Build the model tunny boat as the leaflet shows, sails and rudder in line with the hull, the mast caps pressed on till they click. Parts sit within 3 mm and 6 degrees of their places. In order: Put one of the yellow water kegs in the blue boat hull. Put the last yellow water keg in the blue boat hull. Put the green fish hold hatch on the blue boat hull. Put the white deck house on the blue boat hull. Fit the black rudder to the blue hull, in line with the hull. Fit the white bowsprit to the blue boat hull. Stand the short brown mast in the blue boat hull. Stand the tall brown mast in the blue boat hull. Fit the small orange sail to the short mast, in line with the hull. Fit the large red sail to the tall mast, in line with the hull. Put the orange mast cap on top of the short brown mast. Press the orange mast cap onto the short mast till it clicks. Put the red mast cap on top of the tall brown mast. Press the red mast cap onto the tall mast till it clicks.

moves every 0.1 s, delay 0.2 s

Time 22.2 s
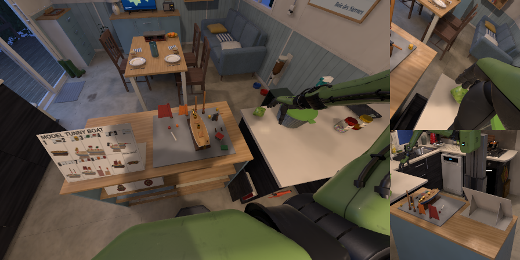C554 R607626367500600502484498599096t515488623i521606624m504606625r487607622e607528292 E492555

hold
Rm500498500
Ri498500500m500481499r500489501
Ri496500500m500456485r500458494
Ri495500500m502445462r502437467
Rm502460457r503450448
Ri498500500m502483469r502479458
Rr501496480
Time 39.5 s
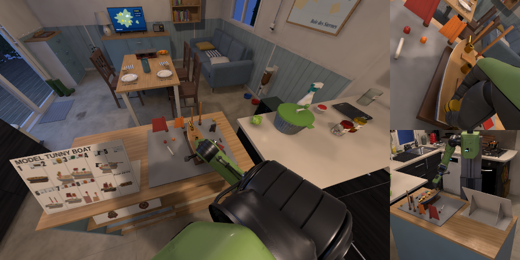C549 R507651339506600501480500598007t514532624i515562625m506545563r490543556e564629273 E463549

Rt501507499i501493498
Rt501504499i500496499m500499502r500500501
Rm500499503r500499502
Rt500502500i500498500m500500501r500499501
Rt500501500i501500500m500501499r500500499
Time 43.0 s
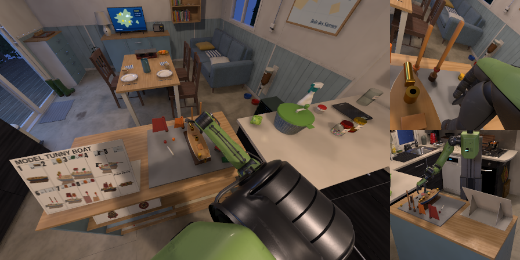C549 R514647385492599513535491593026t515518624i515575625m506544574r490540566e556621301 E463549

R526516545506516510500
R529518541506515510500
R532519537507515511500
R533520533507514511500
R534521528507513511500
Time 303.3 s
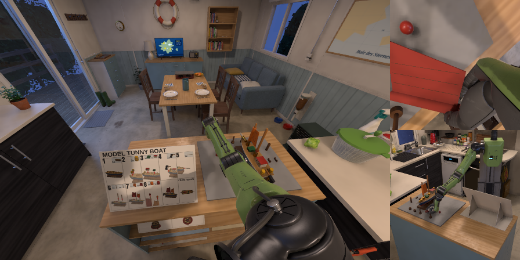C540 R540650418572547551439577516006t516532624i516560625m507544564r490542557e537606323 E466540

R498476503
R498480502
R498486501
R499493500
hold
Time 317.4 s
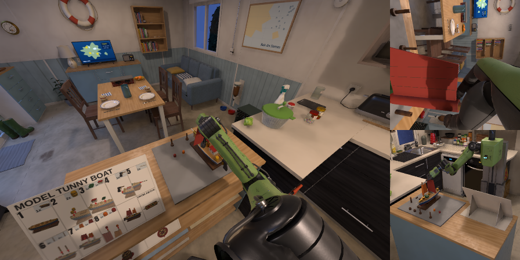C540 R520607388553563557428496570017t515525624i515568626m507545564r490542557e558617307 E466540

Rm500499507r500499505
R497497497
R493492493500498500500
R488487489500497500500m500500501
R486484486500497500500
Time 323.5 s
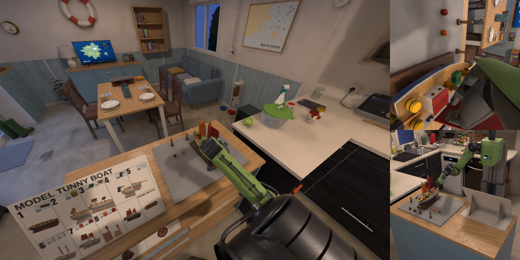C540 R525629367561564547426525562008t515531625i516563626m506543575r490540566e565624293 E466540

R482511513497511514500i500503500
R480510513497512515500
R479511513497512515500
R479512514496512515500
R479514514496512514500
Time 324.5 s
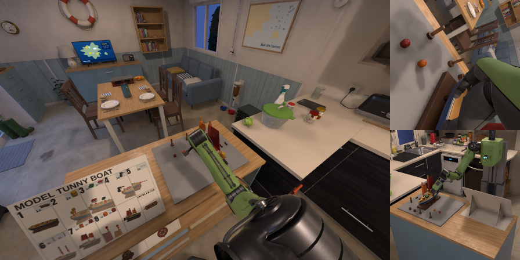C540 R504642380534592517450502587026t515518625i515575626m506543575r490540566e542627300 E466540

R476516517497512514500
R474515516497513515500
R475515516497512514500
R477515515497511513500
R483513511498509510500
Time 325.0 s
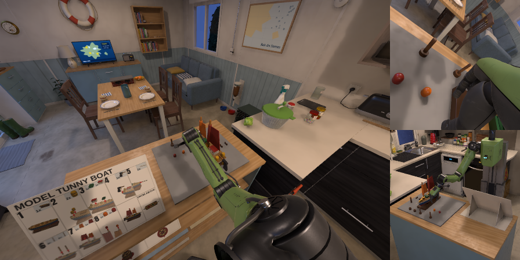C540 R490651388512599506471498596026t515518625i515575626m506543574r490540566e531625304 E466540

R488509506499506507500
R494504502500503504500
R498501501
hold
R500500500
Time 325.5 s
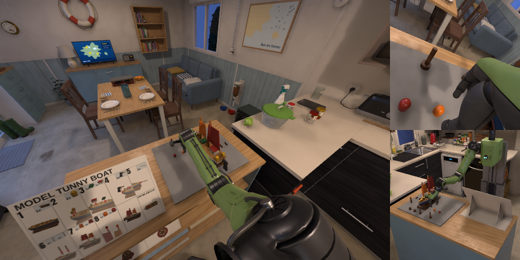C540 R483656392499600502483498599026t515518625i515575626m506543574r490540566e525623306 E466540

R499501500
R498506501
R496512502500499500500
R495516503500498500500
R494518503500498500500
R496516501
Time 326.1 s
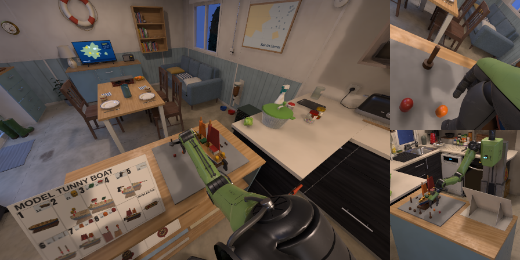C540 R482659393499600502482498598026t515518625i515575626m506543574r490540566e524623306 E466540

R499513500500499500500
R500507499
hold
R500500500
Rt500506500i500495500
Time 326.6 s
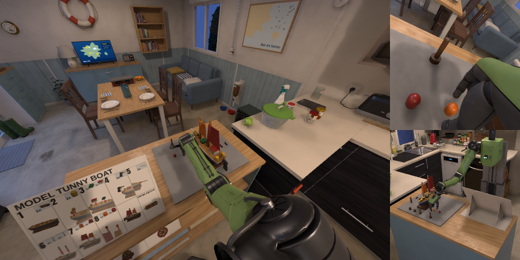C540 R481666393499600502480498598026t515518625i515575626m506543574r490540566e523623306 E466540

hold
Rt500506500i500494500
Rt500505500i500494500
Rt500505500i500494500
Rt500505500i500494500
Rt500505500i500494500
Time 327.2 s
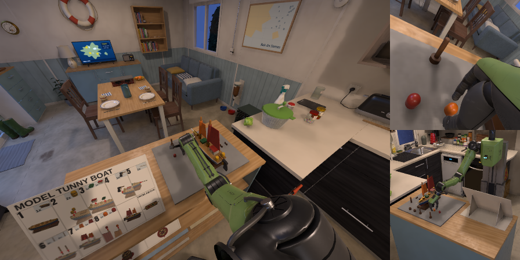C540 R481666394499600502480498598016t515525625i515569626m506543574r490540566e523623306 E466540

Rt500505500i500494500
Rt500505500i500493500
Rt500503499i500496499
Rt500507498i501492497m500500498r500500498
Rt501509497i502491496m500500497r500500497
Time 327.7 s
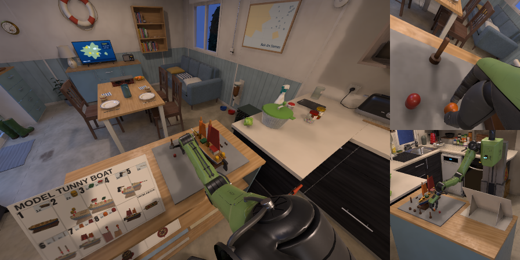C540 R481665394499600502480498598007t515531625i515562627m506543574r490540566e523623306 E466540

Rt501510497m500500497r500500497
Rt501511497i501490497m500500497r500500497
Rm500500497r500500497
Rm500500497r500500497
hold
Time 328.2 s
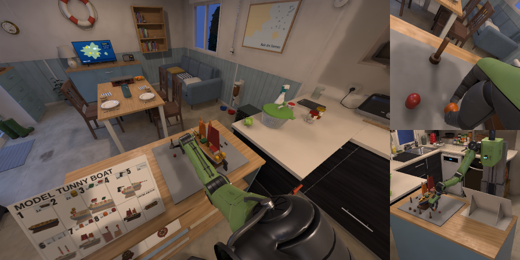C540 R481666394499600502480498598006t515531624i516560625m506544571r490540563e523623306 E466540

R500499500m500500497r500501497
R501491500
R502482502500501500500
R505472506500502499500m500500497r500501498
R509465510499503498500
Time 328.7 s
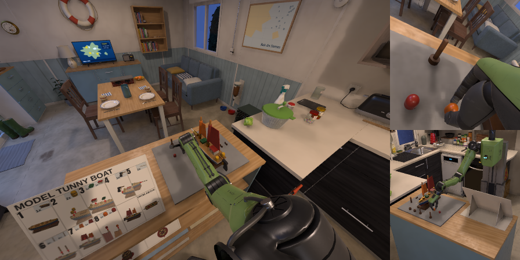C540 R481663394499600502480498598006t515531624i515560626m506544567r490541558e523623306 E466540

R513457512498504497500
R516453512498505496500m500501498r500501499
R516448510498506497500
R515446508499506498500
R514447507500507500500
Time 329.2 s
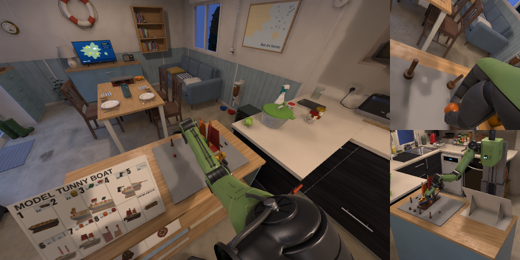C540 R487643399504600500487500599006t515531624i515560626m506545563r490542556e523617313 E466540

R515448508501508501500
R516447510501509502500
R518447510502509502500
R522449509502511503500
R527455506502512503500
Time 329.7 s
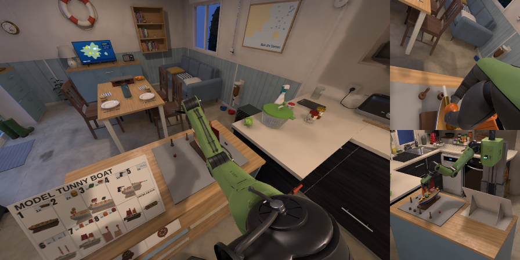C540 R495615403502600501501499600007t515531624i515560626m506545563r490543556e524606323 E466540

R527465504502512502500
R524476503501510502500
R518487503501508501500
R512496502501505501500
R506504501500503500500
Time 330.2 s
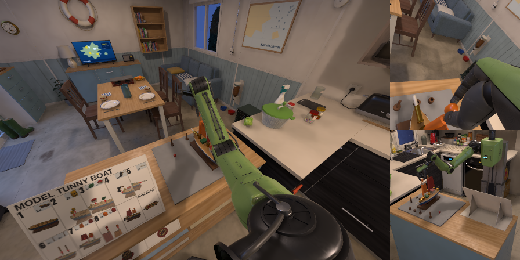C540 R507597406498600504521497598007t515531624i515560626m506545563r490543556e529596330 E466540

R502508500500502500500
R500507500
R500503500
hold
hold
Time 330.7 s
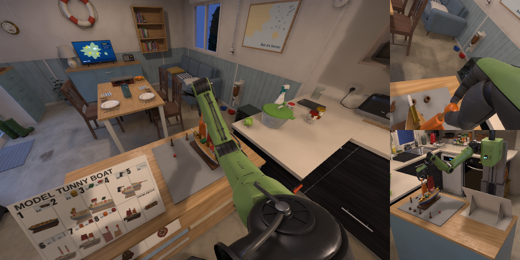C540 R509598406498600505525496597007t515531624i515560626m506545563r490543556e531597330 E466540

R500500500
R500502500
R501505499501500499500
R501505499
R501503500
R500503501
R499505500500500500500
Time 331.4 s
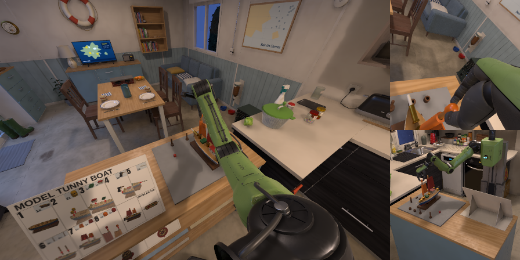C540 R509600406498600505525495597007t515531624i515560626m506545563r490543556e532598329 E466540

R499506500
R500499500
hold
hold
hold
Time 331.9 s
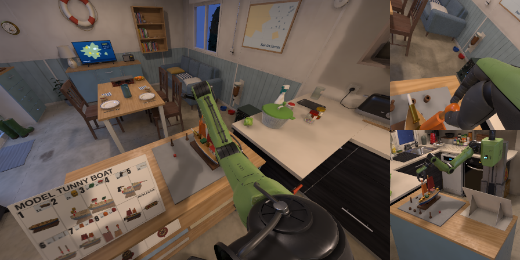C540 R510601407498600505525495597006t515532624i515560626m506545563r490543556e532598329 E466540

hold
hold
R499500499500499500500
R499501499500498499500
R499501499500498499500
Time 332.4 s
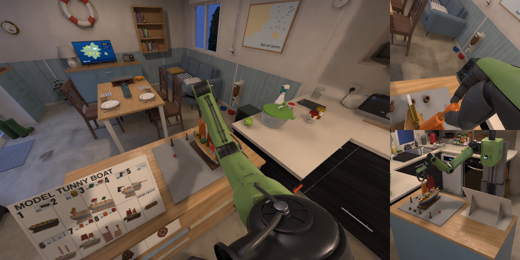C540 R510601407498600505525495597006t515532624i515560626m506545563r490543556e532598329 E466540

R499500500501498499500
R499499500501498499500
R499500500500498499500
R499500500500498499500
R499500499500498499500
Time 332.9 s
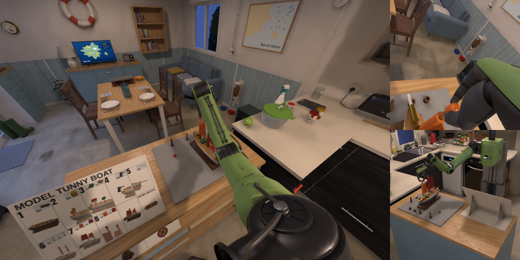C540 R509601406500600506521494598006t515532624i515560626m506545563r490543556e532599329 E466540

R499500499501498499500
R499500499501498499500
R499500499500498499500
R499499499500498498500
R499499499500498498500
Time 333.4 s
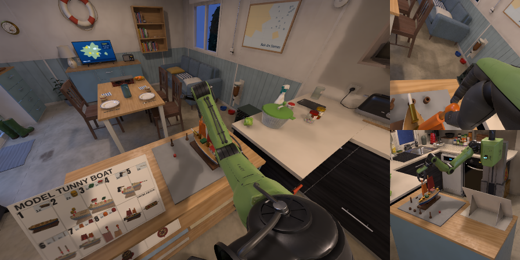C540 R509601406502600507518493598006t515532624i515560626m506545563r490543556e532599328 E466540

R499500500501498499500
R499500500501498499500
R499500500500498499500
R500500499
hold
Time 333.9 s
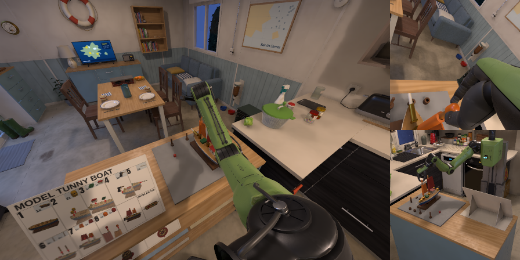C540 R509601406504600508514492599006t515532624i515560626m506545563r490543556e532600328 E466540

hold
R500500500
R500500500500499500500
R499500500501498499500
R499500500502497498500
R499501500
R500501500501499499500
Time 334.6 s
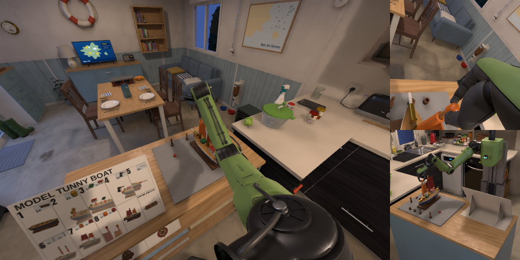C540 R509601406505600508511491599006t515532624i515560626m506545563r490543556e532600328 E466540

R500502500
R500503500
R499503500
R499504500
R499504500
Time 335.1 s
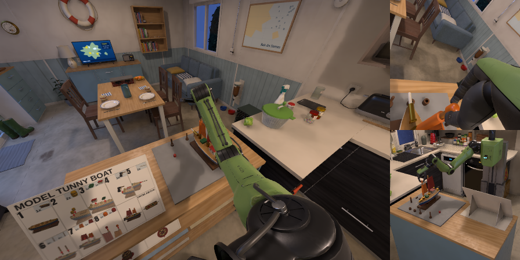C540 R509602406506599510510490599006t515532624i515560626m506545563r490543556e533601327 E466540

R500504500
R500503500
hold
R500500500
hold
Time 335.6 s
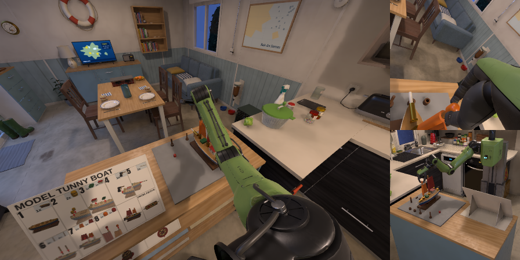C540 R509604406506599510510490599006t515532624i515560626m506545563r490543556e533602327 E466540

hold
hold
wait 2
Rt501506499i501495499
Rt500501500i500499500
Rt500499500i500501500
